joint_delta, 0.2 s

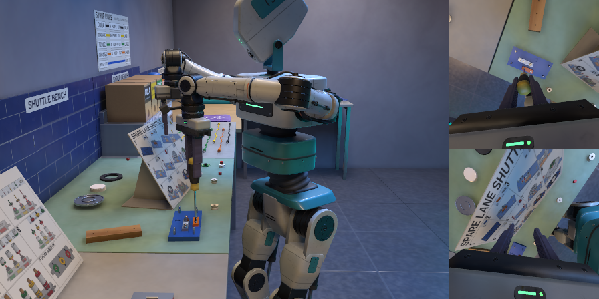R joints 124 44 -101 113 -63 92 -7, 380 -170 250, 0 1 -100, -97 26 0, 54. L joints 107 33 -97 97 -76 91 -117, 463 135 187, 0 0 -100, 1 -100 0, 29. Torso joints 385. Base. Camera 1031 1238 565, -51 -83 -24, -85 52 -1

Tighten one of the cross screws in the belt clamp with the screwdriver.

L497497504492502506331471 B500500500
